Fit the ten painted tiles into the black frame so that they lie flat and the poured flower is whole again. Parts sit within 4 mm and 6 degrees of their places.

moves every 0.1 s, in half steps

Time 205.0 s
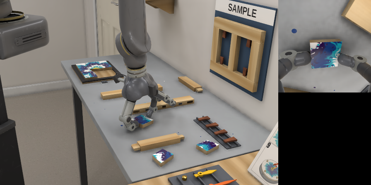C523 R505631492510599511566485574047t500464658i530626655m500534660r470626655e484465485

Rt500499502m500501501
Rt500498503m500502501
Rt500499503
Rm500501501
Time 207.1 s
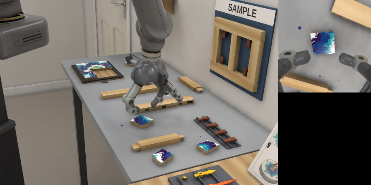C523 R507619491492599511577499564051t500462661i530622659m500536662r470625657e476465450

hold
hold
R499512502t500497504m500502504
R499526502
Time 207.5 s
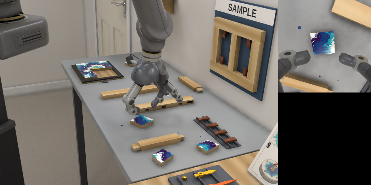C523 R507620491492599511577499564052t500461661i530622659m500537663r470625657e476466450

R499532502
R499532504
R497532503
R497532503
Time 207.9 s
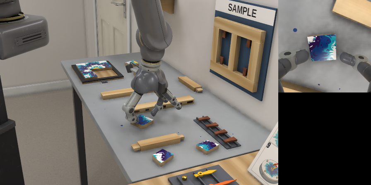C523 R506626491492599511577499564057t500459665i530622659m500539666r470625657e481471452

R497520501
R500506500
hold
hold
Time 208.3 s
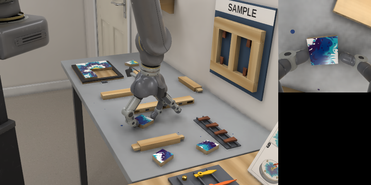C523 R506630492492599511577499564056t500459665i530622659m500539666r470625657e482472453

R500500500t500502497i500503497m500496494
Rt500506493m500495494
hold
Rt500503495m500496498
Rt500501498m500496499
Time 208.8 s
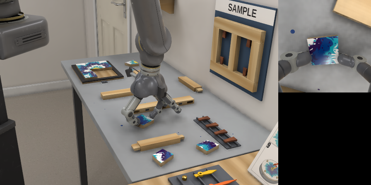C523 R506630492492599511577499564045t500465658i530621660m500533660r470625657e482472453

Rm500495500
Rt500499505i500503497m500496499r500499501
Rt500504503i500499500m500490496r500496503
Rt500510501i500496503m500485493r500492507
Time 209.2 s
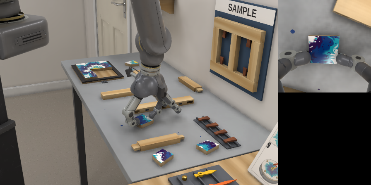C523 R506630492492599511577499564045t500463659i530621661m500531660r470625657e482472453

Rt500511498i500494505m500484493
Rt500512495i500495504m500483493r500492506
Rt500513493i500496503r500492506
Ri500496502r500492506
